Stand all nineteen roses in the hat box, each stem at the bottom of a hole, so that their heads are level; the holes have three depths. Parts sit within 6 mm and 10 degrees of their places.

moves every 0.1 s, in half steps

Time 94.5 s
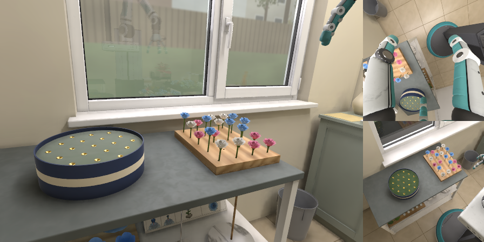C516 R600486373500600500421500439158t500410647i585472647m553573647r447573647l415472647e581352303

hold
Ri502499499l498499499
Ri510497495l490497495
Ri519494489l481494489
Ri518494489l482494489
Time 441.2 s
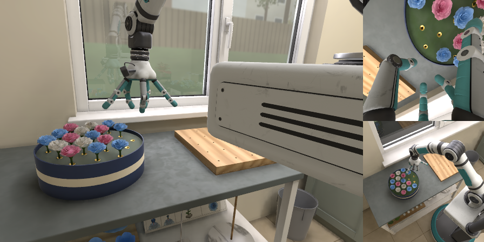C516 R468540424498600499462500592055t500464647i610464632m521529647r479529647l389464631e522414364

R568504561502482501500
R569502560502482501500
R570500561500484500500
R569500562500484500500
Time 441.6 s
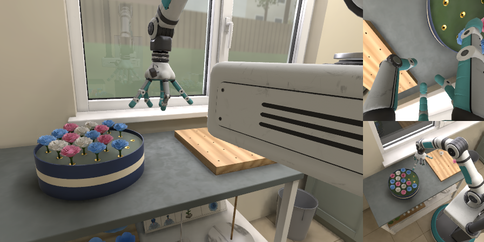C516 R483541438498600499450500587055t500464647i610464632m521529647r479529647l389464631e528416370

R569500562500482500500
R568500561500482500500
R568502561500482500500
R568502561500482500500
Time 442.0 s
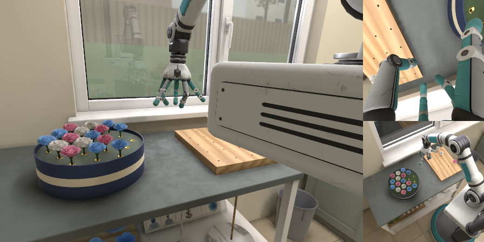C516 R497542452497600498438500578055t500464647i610464632m521529647r479529647l389464631e534419377

R567502563502482501500
R566502565502482501500
R567504563500484500500
R568504561500484500500
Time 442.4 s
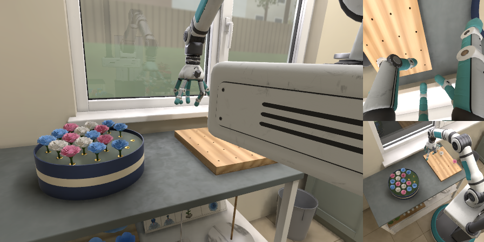C516 R512543467497600497428500570055t500464647i610464632m521529647r479529647l389464631e541425385

R568502561502482501500
R568500561502482501500
R568500561500482500500
R566500560500484500500
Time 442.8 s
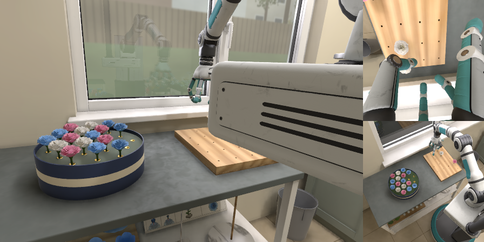C516 R526543481496600496419499559055t500464647i610464632m521529647r479529647l389464631e548434392

R565502558500486500500
R557514552502490501500
R543534544
R525548528501500498500
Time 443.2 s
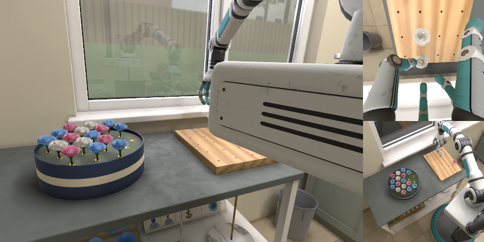C516 R538549492496600496416499554055t500464647i610464632m521529647r479529647l389464631e553447399

R508556510
R498552499
R499542494
R499530494
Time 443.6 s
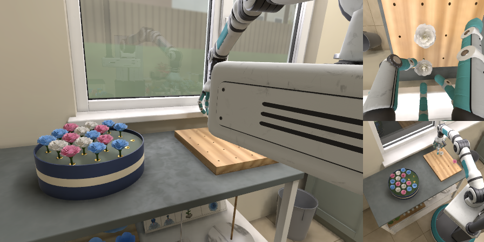C516 R538559492497600496416499554055t500464647i610464632m521529647r479529647l389464631e553456401

R499522497
R499510497
hold
R501498498
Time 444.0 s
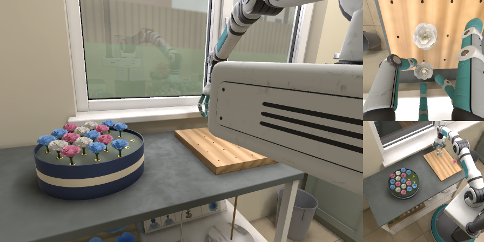C516 R538562492497600496416499554055t500464647i610464632m521529647r479529647l389464631e553458402

R501498498
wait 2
R499498497
R498498496
hold
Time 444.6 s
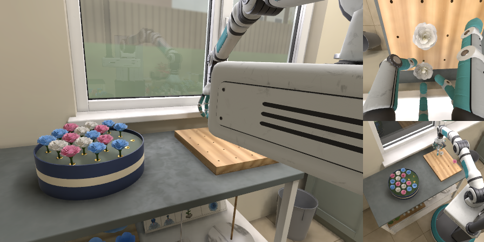C516 R537562492497600496416499554055t500464647i610464632m521529647r479529647l389464631e553458402

hold
Ri502499498m500499500r501499500l498500498
Rt500504500m498497500r503496500
Rt500507500m496494500r505493500
Rt500510500m494492500l498499498
Rt500505500i502499498m497496500r504495499
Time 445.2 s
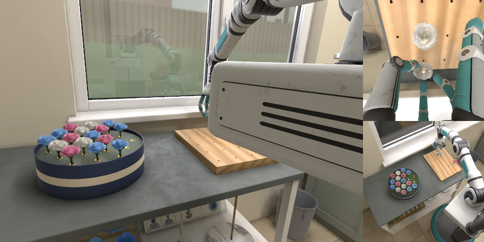C516 R537562492497600496416499554042t500471647i611464631m518524647r483523647l390465632e553458402

Rt500505500m497496500r503495499
Rt500502499m499498499r502497499
Rt500506498i499500501m497496498r503496498l501500500
R499498497t500505497i495502504l504501504
Ri494502505r503497498l505502504
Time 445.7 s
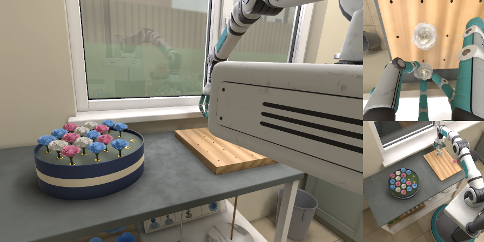C516 R537562492497600496416499554038t500473647i610464632m517522647r484521647l392465633e553458402

Ri495502504l503501503
Ri494502505l503501502
Ri494502504l504501503
hold
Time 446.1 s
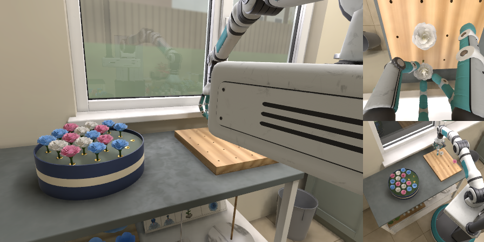C516 R537562492497600496416499554038t500473646i603466638m517522647r484522647l396466637e553458402

R502490497i498501501l504501503
R502482497i497501502
R501470498
R501458498
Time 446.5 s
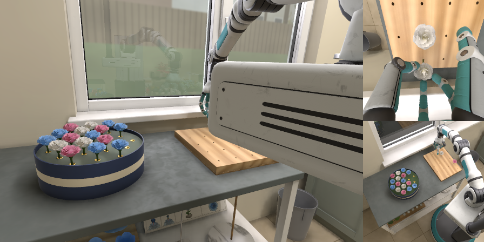C516 R537559492497600497416499554038t500473646i599468640m517522647r484522647l400467639e553455401

R501444498
R502434497
R488436481500496500500
R470444462500490500500
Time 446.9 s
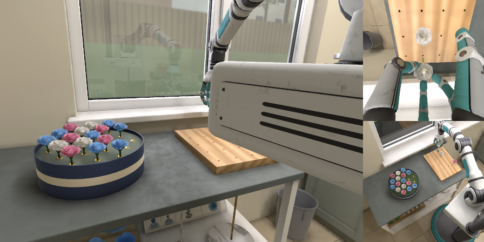C516 R537546491497600497415499553038t500473646i598468641m517522647r484522647l400467640e553446399

R453460442500484500500
R446478431500480500500
R442490426500480500500
R442494426501480498500
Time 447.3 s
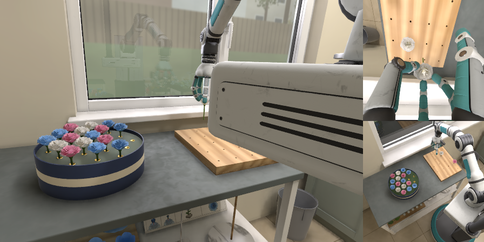C516 R525541477497600497409499541038t500473646i598468641m517522647r484522647l400467640e548431391

R442494426501478498500
R442492426500478500500i499501501m497496498
R441492428500478500500
R440494427500478500500
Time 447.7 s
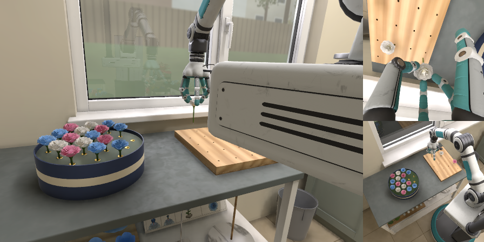C516 R513540461499600498403499525038t500473646i597469641m516522647r484522647l400467640e542421382

R441494425500478500500
R439492424500478500500i500499499
R441490425500478500500
R441492428500478500500
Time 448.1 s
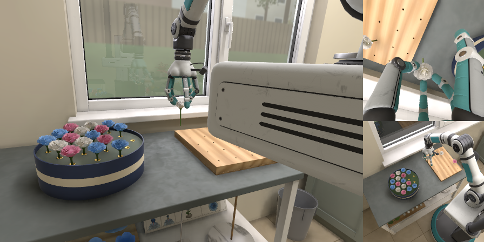C516 R499538445500600498400500508038t500473646i596469641m516522647r484522647l400467640e536414373

R444494427500478500500i499500500
R442494426500478500500
R444492424500478500500
R441492425499478502500
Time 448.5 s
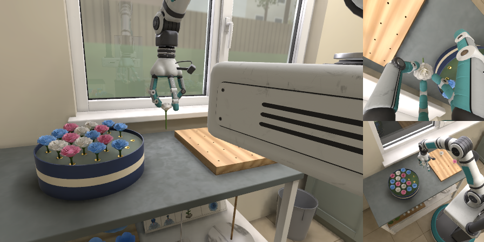C516 R486537428500600499400500491038t500473646i595469642m516522647r484522647l400467640e531409365

R441492428499478502500
R443492429500478500500
R446492431500480500500i500501501
R447492434502480501500
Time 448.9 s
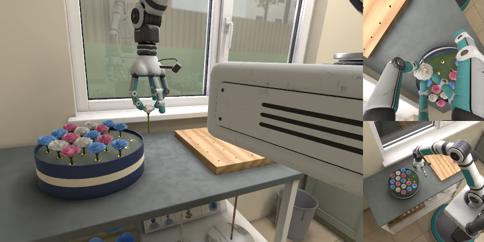C516 R473536413501600499403500475038t500473646i595469642m516522647r484522647l400467640e526407357

R451494439502482501500t500505498i499501501l501501500
R458494443500488500500i498500501l501501501
R467500455499494502500i498500501l502501501
R475512468l503501502
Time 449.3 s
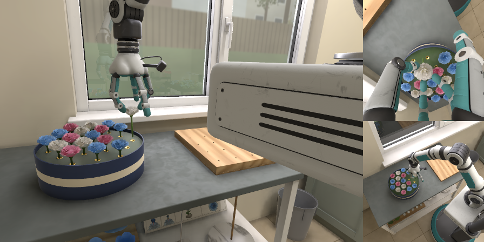C516 R463535400500600500406501466038t500473646i594469643m516522647r484522647l401468640e522406351

R486518482m497495497l502500501
R497518493l502500501
R503512499
Ri499500500
